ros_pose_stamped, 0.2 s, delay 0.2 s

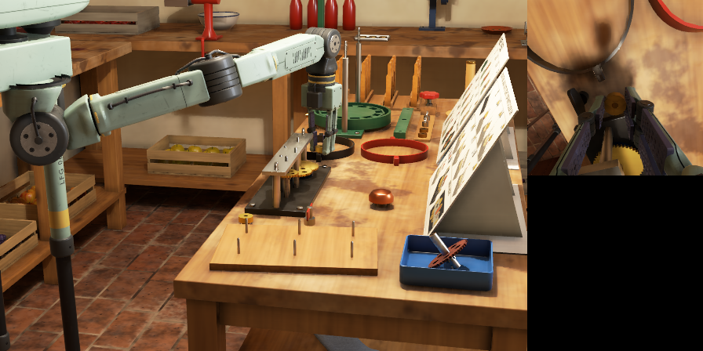R 500 625 54, 0 0 -100, 100 5 0, 27. Base. Camera 1512 -1152 603, -53 80 -29, 84 55 -1
pose: {position: {x: 0.5004, y: 0.6250, z: 0.0545}, orientation: {x: -0.690, y: -0.724, z: 0.001, w: 0.002}}
gripper: {position: 0.0268}
base: {forward: 0.0000, left: 0.0000, turn_left: 0.000}

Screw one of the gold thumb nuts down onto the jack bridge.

pose: {position: {x: 0.5000, y: 0.6199, z: 0.0826}, orientation: {x: -0.574, y: -0.819, z: 0.001, w: 0.002}}
gripper: {position: 0.0009}
base: {forward: -0.0001, left: -0.0001, turn_left: 0.000}
